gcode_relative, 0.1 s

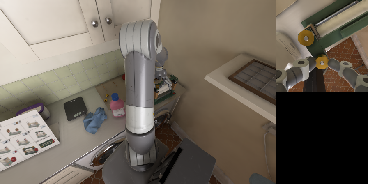R 277 -471 222, -7 -6 -100, -77 -64 9, 21, tips 0 -23 175, 30 108 170, 0 21 178, -30 98 175. Base. Head -49 49. Camera -9 99 861, 43 -49 -76, -75 -66 0

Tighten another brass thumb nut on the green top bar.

G91 G1 X-0.2 Y-0.1 Z0.5 A0.5 B-1.1 C-12.5 S1.4
M100 (ring) 0.0 -1.2 0.5
